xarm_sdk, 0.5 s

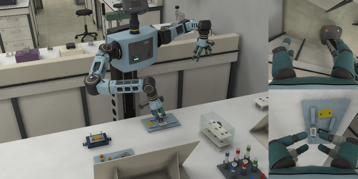R 494 -173 71, 7 23 -97, -95 32 1, 23, tips 19 -20 109, 19 20 109, -19 20 109, -19 -20 109. L 279 403 211, 0 0 -100, 0 -100 0, 112, tips 19 66 131, 19 -66 131, -19 -66 131, -19 66 131. Base. Camera 1520 -1048 988, -72 50 -48, 59 81 -4
right.set_servo_cartesian([494.2, -172.6, 71.1, 179.5, 14.2, -108.9])
right.set_gripper_position(176)
right.move_thumb(18.7, -19.8, 108.8)
right.move_index(18.6, 19.6, 108.8)
right.move_middle(-18.6, 19.6, 109.0)
right.move_ring(-18.6, -19.8, 109.0)
left.set_servo_cartesian([278.8, 403.2, 210.8, -179.9, 0.1, 0.0])
left.set_gripper_position(850)
left.move_thumb(18.6, 66.1, 131.0)
left.move_index(18.6, -66.1, 131.0)
left.move_middle(-18.6, -66.1, 131.0)
left.move_ring(-18.6, 66.1, 131.0)
base.move(0.0, 0.0, 0.0)

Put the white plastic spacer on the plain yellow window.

right.set_servo_cartesian([508.9, -119.6, 40.9, 179.9, 14.7, -108.8])
right.move_thumb(18.7, -19.4, 108.7)
right.move_index(18.6, 19.7, 108.7)
right.move_middle(-18.6, 19.7, 108.9)
right.move_ring(-18.6, -19.9, 108.9)
left.set_servo_cartesian([278.7, 403.4, 210.7, -179.9, 0.1, 0.0])
base.move(-0.1, -0.1, 0.0)
